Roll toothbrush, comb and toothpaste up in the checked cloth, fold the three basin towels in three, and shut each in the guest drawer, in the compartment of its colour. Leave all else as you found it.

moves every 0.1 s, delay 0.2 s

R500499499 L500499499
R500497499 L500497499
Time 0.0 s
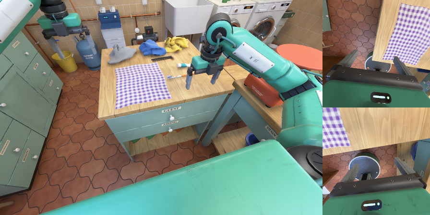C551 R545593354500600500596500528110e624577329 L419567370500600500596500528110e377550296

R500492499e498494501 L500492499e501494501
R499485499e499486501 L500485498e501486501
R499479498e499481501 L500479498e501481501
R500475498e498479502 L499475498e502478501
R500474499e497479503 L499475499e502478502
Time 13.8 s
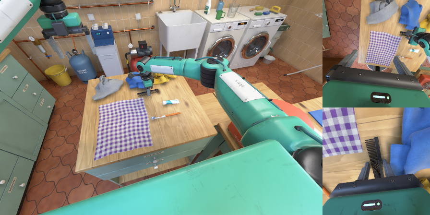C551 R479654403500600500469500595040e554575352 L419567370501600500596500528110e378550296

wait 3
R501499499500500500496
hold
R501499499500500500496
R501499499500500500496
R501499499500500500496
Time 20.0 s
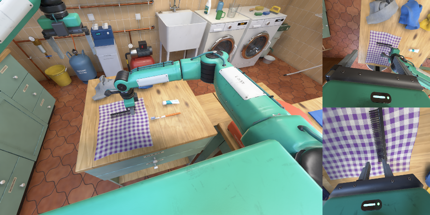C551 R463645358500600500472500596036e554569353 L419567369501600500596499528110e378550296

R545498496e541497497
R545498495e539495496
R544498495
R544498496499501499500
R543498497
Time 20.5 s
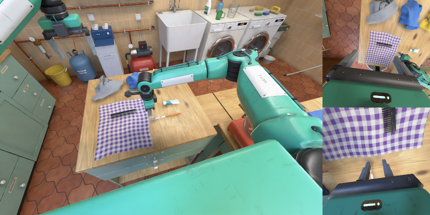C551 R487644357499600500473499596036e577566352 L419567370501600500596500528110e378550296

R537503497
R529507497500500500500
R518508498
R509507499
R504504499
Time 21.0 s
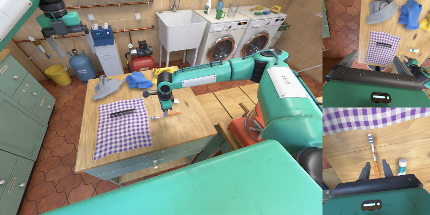C551 R507645355500600500474500597036e597565347 L419566370500600500596500528110e378550296

hold
hold
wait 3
R499499499
R498499498
hold
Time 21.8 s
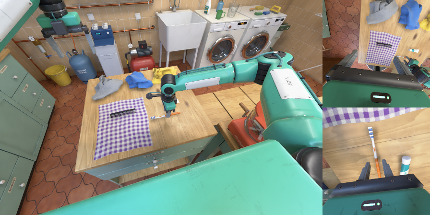C551 R510647355500600500474500597036e599566346 L419566370500600500596500528110e378550296

R500500499
hold
R501500499500500500496
R500502499
R500505499500500500496
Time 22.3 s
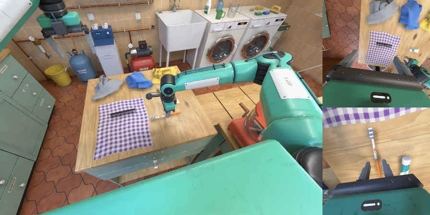C551 R510647355500600500474500597034e599566346 L419566370500600500596500528110e378550296

R500509499
R501511500e496502501
R501510500e496502501
R500507499
hold
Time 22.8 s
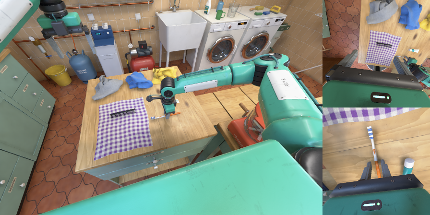C551 R510652355500600499474501597028e598568346 L419567370500600500596500528110e378551296

R500500499500500500503
hold
R500499499500500500495
hold
hold
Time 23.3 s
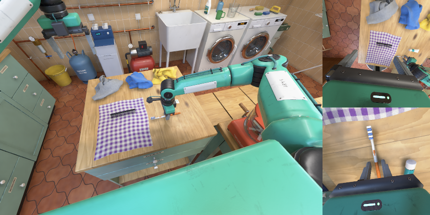C551 R510654355500600499474501597031e597569346 L419567370500600500596500528110e378550296

hold
R501499499501500500496
hold
R500499499500500500496
hold
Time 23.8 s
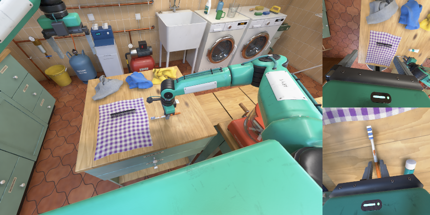C551 R510654355500600500474500597022e598569346 L419567370500600500596500528110e378550296

R500499499500500500496
hold
R500499499500500500496
hold
R500499499500500500497
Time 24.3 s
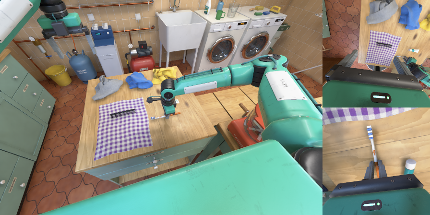C551 R510654355500600500474500597011e598569346 L419567370500600500596500528110e378550296

hold
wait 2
R500495499
R499490499
R497484499
R495481500
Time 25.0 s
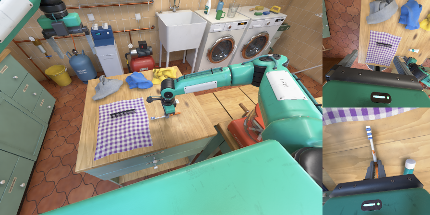C551 R510653355500600500474500597010e598569346 L419567370500600500596500528110e378550296

R487483501
R476488500
R465493500
R458496501
R456498501500499500500e455500511
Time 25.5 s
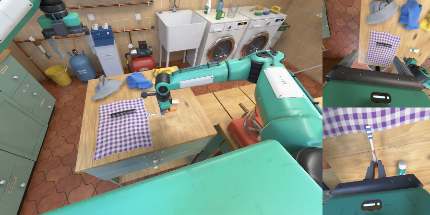C551 R502645356500600500474500597010e593566348 L419567370500600500596500528110e377550296

R456498501e456502508
R456498501e455503506
R456499501
R456499501
R455498501
